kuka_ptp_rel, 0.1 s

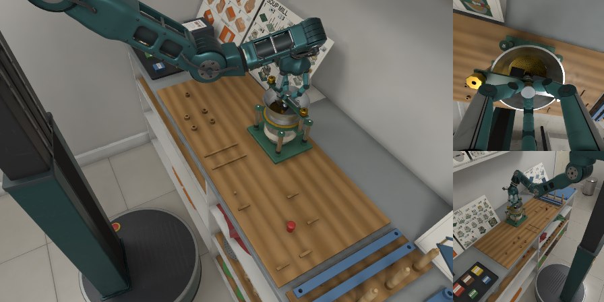R joints 8 45 59 39 -100 100, 615 -11 219, -1 -3 -100, -17 -99 3, 19, tips 0 -17 151, 15 9 151, -15 9 151. Torso joints 801. Base. Camera 147 -682 864, 24 61 -76, 93 -36 0

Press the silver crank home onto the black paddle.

PTP_REL {A1 -0.01, A2 0.04, A3 -0.12, A4 -0.01, A5 0.06, A6 -0.04}
GRIP(4.1)
